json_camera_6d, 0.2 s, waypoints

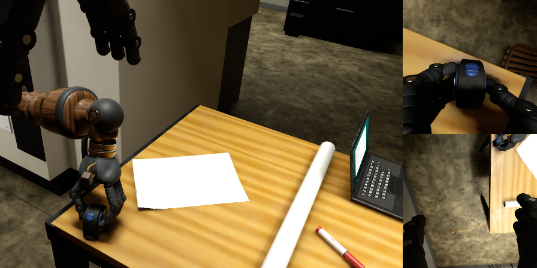R -135 -72 380, -9 84 54, 47 -44 76, 126, tips 0 -75 145, 23 74 147, 0 74 147, -23 74 147. L -242 186 837, -15 97 19, -98 -17 10, 36, tips 0 29 145, 23 -26 147, 0 -25 147, -23 -26 147. Camera 672, 9 -84 -54
{"right": {"position": [-0.135, -0.072, 0.380], "rotation": [-0.876, -0.325, 0.357, 0.474, -0.438, 0.764], "gripper": 0.126, "thumb": [0.000, -0.075, 0.145], "index": [0.023, 0.074, 0.147], "middle": [0.000, 0.074, 0.147], "ring": [-0.023, 0.074, 0.147]}, "left": {"position": [-0.242, 0.186, 0.837], "rotation": [-0.134, 0.170, -0.976, -0.979, -0.173, 0.105], "gripper": 0.036, "thumb": [0.000, 0.029, 0.145], "index": [0.023, -0.026, 0.147], "middle": [0.000, -0.025, 0.147], "ring": [-0.023, -0.026, 0.147]}}

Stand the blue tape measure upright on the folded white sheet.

{"right": {"position": [-0.135, -0.072, 0.380], "rotation": [-0.876, -0.325, 0.357, 0.474, -0.438, 0.764], "gripper": 0.126, "thumb": [0.000, -0.075, 0.145], "index": [0.023, 0.074, 0.147], "middle": [0.000, 0.074, 0.147], "ring": [-0.023, 0.074, 0.147]}, "left": {"position": [-0.242, 0.186, 0.837], "rotation": [-0.134, 0.170, -0.976, -0.979, -0.173, 0.105], "gripper": 0.026, "thumb": [0.000, 0.024, 0.145], "index": [0.023, -0.021, 0.147], "middle": [0.000, -0.019, 0.147], "ring": [-0.023, -0.021, 0.147]}}
